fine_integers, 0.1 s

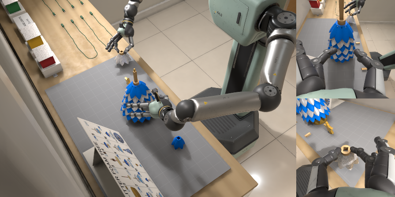R 526 -358 104, 64 58 -50, 67 -74 0, 21, tips 0 -20 144, 23 78 145, 0 19 146, -23 79 144. L 626 96 224, -10 -86 -50, -99 12 0, 43, tips 0 31 145, 23 -102 129, 0 -30 146, -23 -102 130. Base. Camera 1007 752 1236, -30 -53 -80, -84 54 -5
52564,-35759,10408,-22871,-8867,-13159,2060,0,-1977,14419,2303,7812,14467,0,1854,14576,-2303,7935,14445,62619,9555,22365,14744,-16570,8491,4329,0,3144,14496,2303,-10216,12943,0,-2955,14648,-2303,-10189,12988,0,0,0

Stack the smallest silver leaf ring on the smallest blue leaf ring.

53419,-33795,14314,-22018,-9999,-12663,590,0,-505,13835,2303,7786,14475,0,-445,13580,-2303,7733,14556,61438,13831,19292,14907,-16381,8527,4333,0,3154,14491,2303,-10208,12952,0,-3039,14632,-2303,-10289,12888,-5,16,2
